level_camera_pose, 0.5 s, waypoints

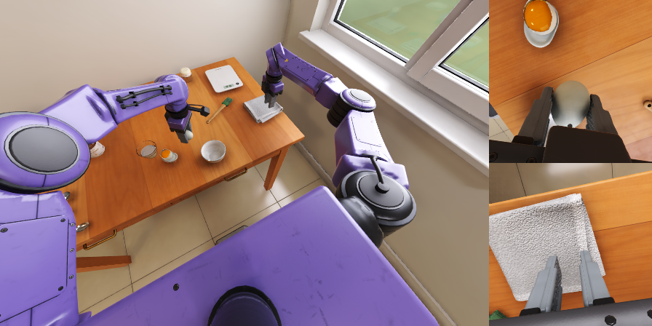R 121 554 633, 0 100 0, 47 0 -88, 25. L -232 517 407, -11 99 2, 12 0 99, 43. Camera 1389, 0 88 48, 100 0 0
R530639408500600500547500412025 L442629352489599502512500599043

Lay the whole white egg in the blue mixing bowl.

L467634344500600500512500599038
